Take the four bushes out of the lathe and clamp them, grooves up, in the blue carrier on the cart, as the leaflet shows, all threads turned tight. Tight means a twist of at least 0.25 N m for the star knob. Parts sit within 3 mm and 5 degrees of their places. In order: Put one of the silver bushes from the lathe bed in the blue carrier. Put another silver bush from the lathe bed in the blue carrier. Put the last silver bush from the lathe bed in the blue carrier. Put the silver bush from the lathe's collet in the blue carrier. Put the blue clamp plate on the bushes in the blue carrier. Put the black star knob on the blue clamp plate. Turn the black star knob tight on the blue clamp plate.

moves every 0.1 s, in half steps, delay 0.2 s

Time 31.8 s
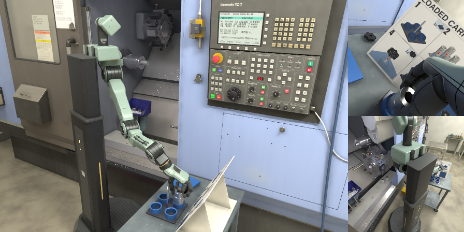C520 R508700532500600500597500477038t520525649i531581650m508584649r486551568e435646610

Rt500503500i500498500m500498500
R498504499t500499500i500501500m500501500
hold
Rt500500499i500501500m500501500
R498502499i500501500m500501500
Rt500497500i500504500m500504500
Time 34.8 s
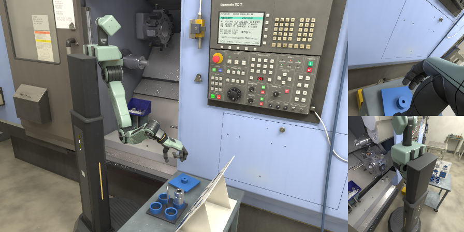C520 R501683592503599512598495520066t519513648i531599650m508599650r487549579e426668636

R475506609502484496500
R472506610502482496500
R471508607502482496500
R472508606499484497500
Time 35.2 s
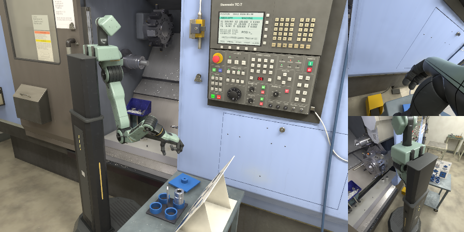C520 R496684615504599512595492531066t519513648i531599650m508599650r487549579e420675651

R471508607498484499500
R469508608498482499500
R467508608498482499500
R468506606497482501500
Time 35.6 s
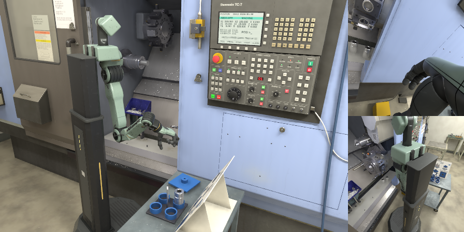C520 R489685639505599511590491543066t519513648i531599650m508599650r487549579e410679665

R468506606497482501500
R470506607497482503500
R472506606497484503500
R478506602497486503500
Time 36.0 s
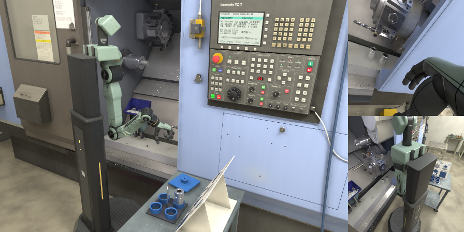C520 R482687662503600507583493555066t519513648i531599650m508599650r487549579e399680676

R488506595497488503500
R497506588497490501500
R510512583497492501500
R523518579
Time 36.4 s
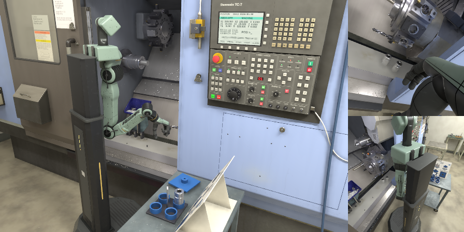C520 R478688684500600503577498564066t519513648i531599650m508599650r487549579e390680679

R530524578501500498500
R541536576500506496500
R553548575499512493500
R560558567500516489500
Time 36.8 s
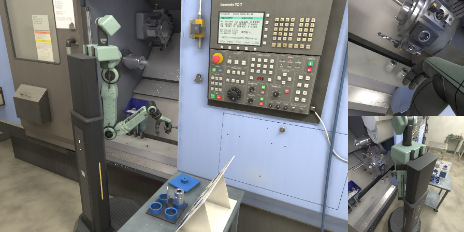C520 R482691701499600500575500566066t519513648i531599650m508599650r487549579e390680676

R565564556504520486500
R569570547505522483500
R570572539506524481500
R573572533506524481500
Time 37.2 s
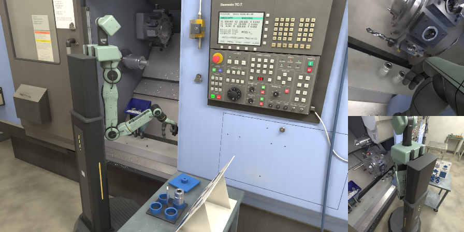C520 R495703716505600499582497557066t519513648i531599650m508599650r487549579e393680674

R577572529507522479500
R580570526509522480500
R581566524511520481500
R581558524512518481500
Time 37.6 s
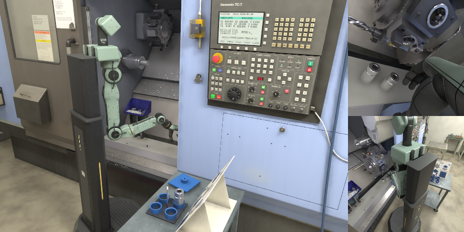C520 R511719723517599501589484542066t519513648i531599650m508599650r487549579e397680675

R577550522513516484500
R561538520512512488500
R543526516508508491500
R523514508
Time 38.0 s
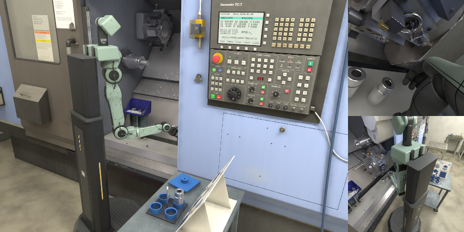C520 R530731729529596506592471527066t519513648i531599650m508599650r487549579e408680680

R506506502
hold
hold
hold
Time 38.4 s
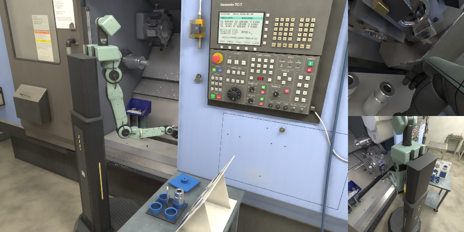C520 R536735731533594508591466523066t519513648i531599650m508599650r487549579e412679682

hold
R501500498
hold
R503500499
hold
R500500500
hold
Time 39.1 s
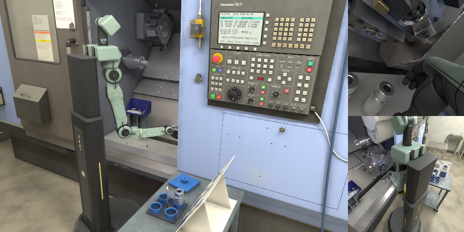C520 R536735731533594508591466523066t519513648i531599650m508599650r487549579e412679682

R503510508500502500500t500497500i500503500m500503500
R510526522500506500500t500494500i500507500m500507500
R514538534500508500500
R514544539500508500500
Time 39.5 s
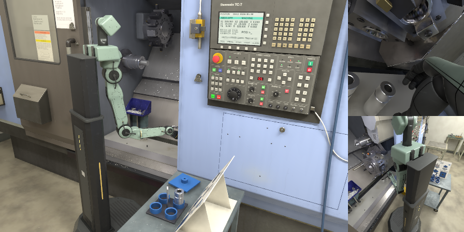C520 R537737732533594508592466521069t519512648i531600650m508600650r487549579e413679682

R510538537501506498500
R503528534
R499518523500502500500
R499506513
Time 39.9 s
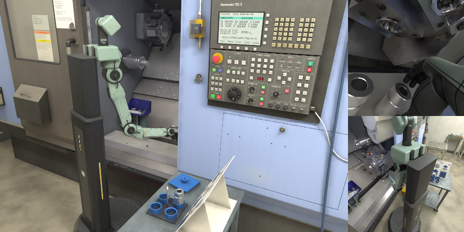C520 R539746740534594506592466517079t519508648i531605650m508606650r487549579e420677687

hold
hold
hold
hold
Rt500504500i500497500m500498500
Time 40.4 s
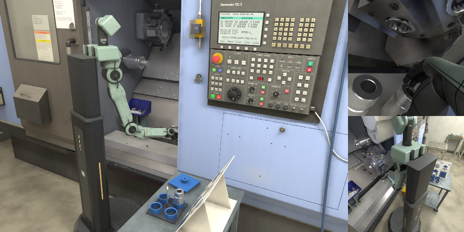C520 R539747742534594506593466516079t519508648i531605650m508606650r487549579e422677689

Rt500508500i500493500m500495500
Rt500511500i500490500m500492500
Rt500511500i500489500m500490500
Rt500511500i500489500m500489500
Rt500509500i500489500m500489500
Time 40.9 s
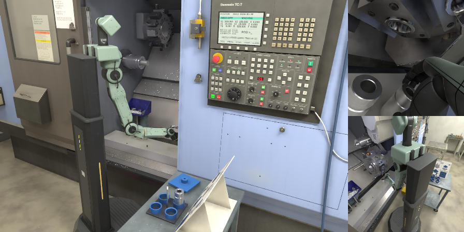C520 R539747742534594506593466516063t519516648i531597650m508599650r487549579e422677689

Rt500508500i500489500m500489500
Rt500496500i500501500m500489500
Rt501504499i499499499m500499499
Rt502518496i499494498m500496497r500500497
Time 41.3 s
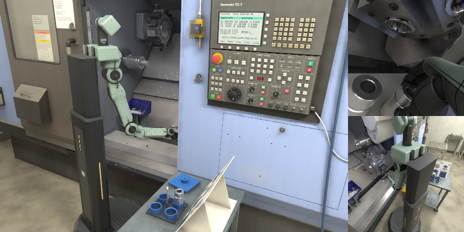C520 R539747742534594506593466516045t519523649i531587650m508587650r487549579e422677689

Rt502531493i499487498m499491496
Rt502530492i499485497m499487496r500500496
R500496500t502530492i498483497m499485496r500500497
R492486494m500484495r500500497
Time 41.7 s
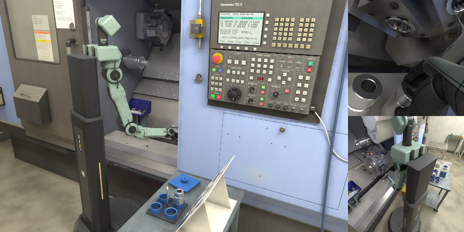C520 R539747742533594506593466516042t520526648i531587650m508587649r487549577e422677689

R481474488m500485496r500500497
R472476484t503531491m500487496r500501497
R468482482
R479490489t503532491r500501497
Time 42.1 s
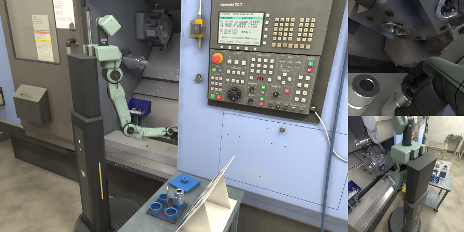C520 R536744741534594506593466516041t519525648i531585650m508585649r487549573e418678687

hold
Rr500501497
R500500500
R494496498
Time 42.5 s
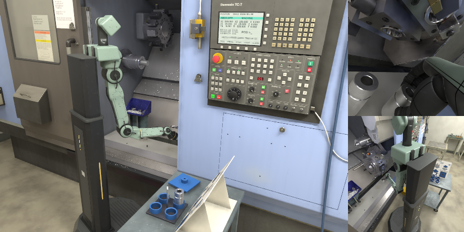C520 R533742739534594506593466516041t519525648i531585650m508585649r487550569e413679684

R477488492499506506500
R456480486499512513500
R436466481497518516500
R423452476496522520500
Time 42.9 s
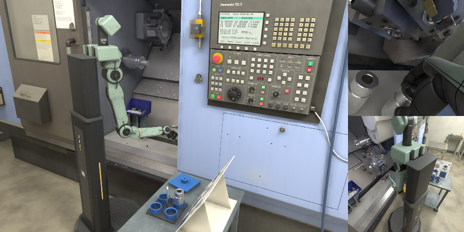C520 R529741737531595505594469513041t519525648i531585650m508585649r487551568e412679684

R421440471495522522500
R425436468495520522500
R428434465493520521500
R430432459493520521500
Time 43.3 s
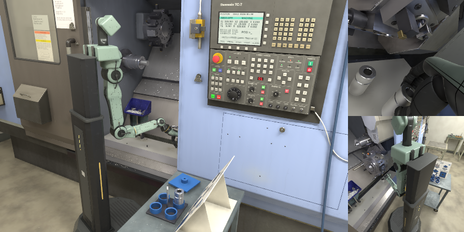C520 R512731731517598499598483499041t520525648i531585650m508585649r487551568e403680679

R432432456493520521500
R432436449494520519500
R435440444495518517500
R437442438496516515500
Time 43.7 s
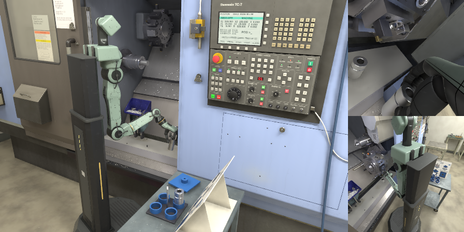C520 R496716722503600494599496484040t520526648i531585650m507585649r487551568e398680675

R439448428498516514500
R447452421500516511500
R455458411501514509500
R467464405502512510500
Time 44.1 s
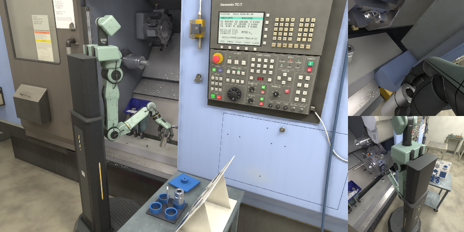C520 R483705707492599493596506472040t520526648i531585650m507585649r487551568e393680671

R485472409503510508500
R498478414502508505500
R504480419501508503500t502531491r500501499
R512480420501508503500
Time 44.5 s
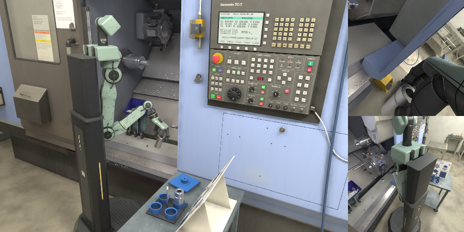C520 R477698688487599497593512465040t520526648i531585650m507586649r487551568e384679670

R518478418501506503500
R520476417502506501500
R521474415501506498500
R519470410499506497500
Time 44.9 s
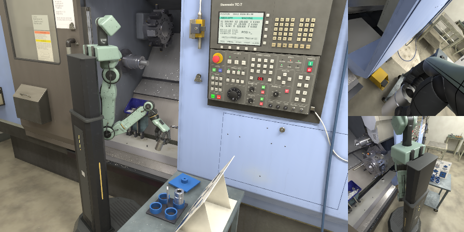C520 R479694670485599501591514461040t519526648i531585650m507586649r486552567e386679675

R516466407499506497500
R515462404500504496500
R511460403498504495500
R508460401498504495500
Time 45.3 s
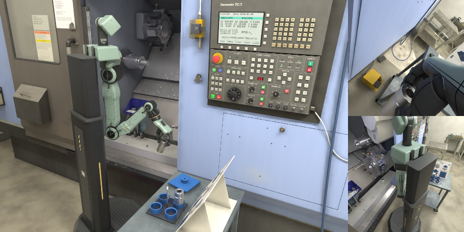C520 R483687651487599503589513457040t519526648i531585650m507586649r486552567e396680677

R506460400496502494500
R504462399497502492500
R501464400497502492500
R499466400497502492500
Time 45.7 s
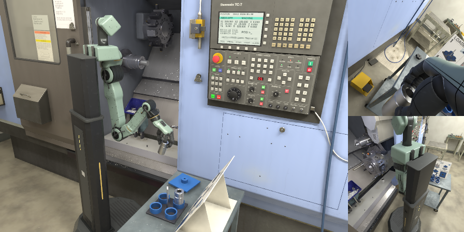C520 R485679628492600502589508455040t519526648i531585650m507586649r486552567e408679671

R498468399495502491500
R498470397495502491500
R498474397495502491500
R497476396493502491500
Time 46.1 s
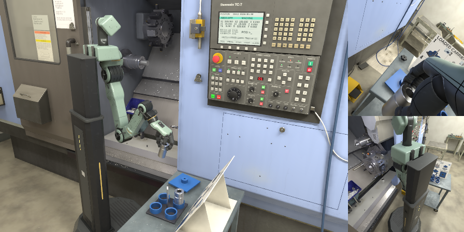C520 R485672606498600501589502454040t519526648i531585650m507585649r486552567e416677659

R496478398494500489500
R496480398494500489500
R497484396494502489500
R498486397493502486500
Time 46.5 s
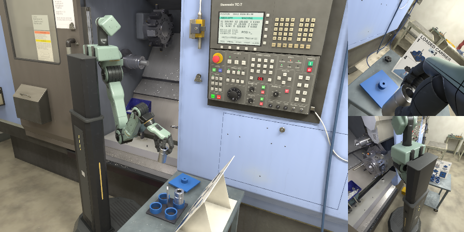C520 R485667583506600498589494454040t519526648i531585650m507585649r486552567e419673646

R498490397493502486500
R499496400493502486500
R504500404492500483500
R507506418494500484500
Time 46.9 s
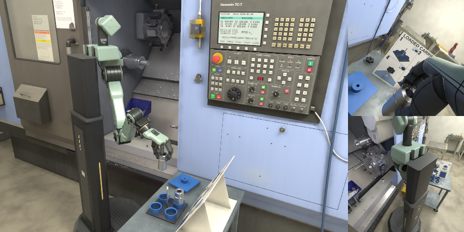C520 R485665559515599494587484454040t519526648i531585650m507585649r486552567e419669634

R509510439495502487500
R507510464495502491500i498484496
R506504487
hold
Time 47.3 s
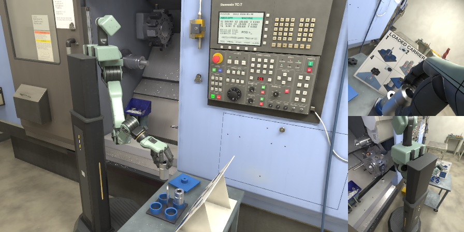C520 R487667543525596491585474454040t519526648i531585650m507585649r486552567e418665626

R501498503498500499500
hold
R499508502
R501530503500500504500
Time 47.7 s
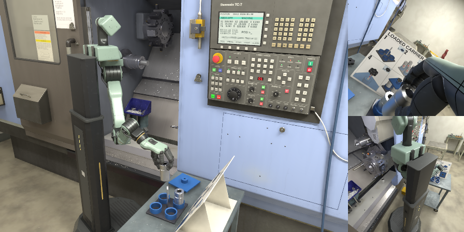C520 R487668542526596490585472454040t519526648i531585650m507585649r486552567e418665626

R501554503501500507500
R504572502501500507500
R501580503501500507500
R499576502
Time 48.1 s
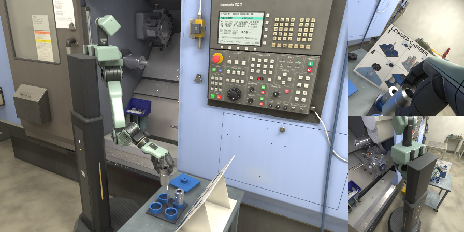C520 R488676542523597490586475454040t519526648i531585650m507585649r486552567e418666628

R499564502
R499548502
R500534500
R498530499
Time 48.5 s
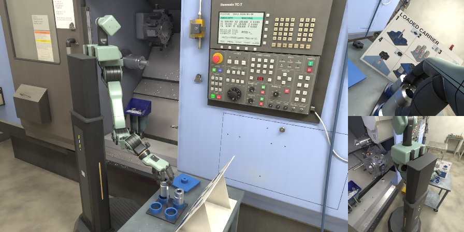C520 R488693542520598491586478454040t519526648i531585650m507585649r486552567e417669632

R499530502
R502536501m501488497
R501520498
hold
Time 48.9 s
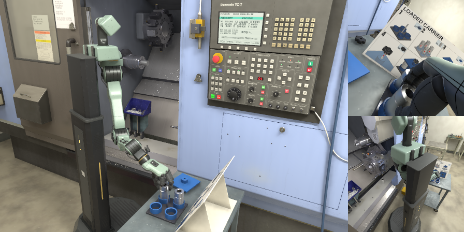C520 R488700542520598491586478454040t519526648i531584650m507585649r486552567e416669634

hold
hold
R502504501t503525494i498487497m500490497
Rt501510498i499495499m500496499
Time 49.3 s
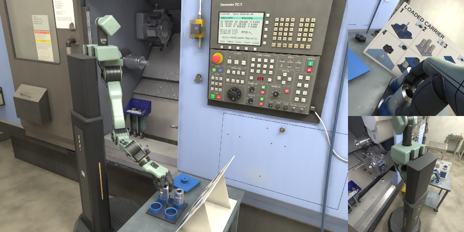C520 R487701542520597491586478454040t519526648i531585650m508586650r486552567e416670635

Rt500499500i500501500m500501500
hold
Ri500501500m500501500
Rt501500500i500501500m500501500
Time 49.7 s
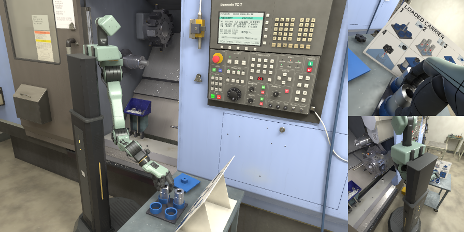C520 R488701542520597490586478454043t518524648i531586650m508587650r486552567e416670635

Rt500498500i500503500m500503500
Rt501494500i500506500m500506500r500499503
Rt501491500i500509500m500509500r500497507
Rt501491500i500509500m500509500r500497508
Rt500495500m500505500r500498508
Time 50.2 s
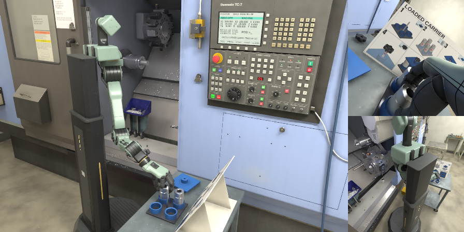C520 R488702542520597491586478454049t518521648i531589650m508590650r487551568e416670635

Rt500498500i499503500r500500506
R498500499
hold
R498496499
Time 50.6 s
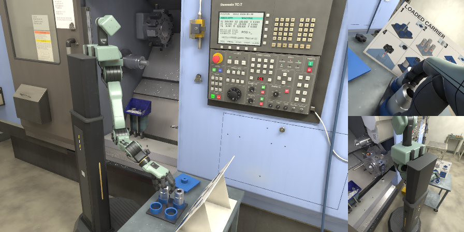C520 R488702542520597491586478454066t519513648i531598650m508598650r487548578e416670635

R500474500
R501450503502500501500
R500442515505492504500
R497448533509484508500
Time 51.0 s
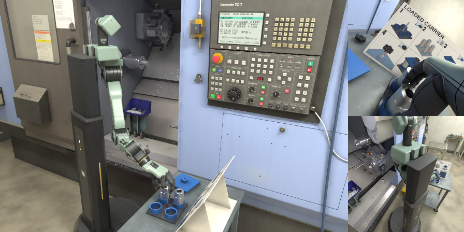C520 R487700542520597491586478454066t519513648i530598650m508598650r487549579e416670634

R493468562512476512500
R491490587513470514500
R489506602515470515500
R489514606515474515500
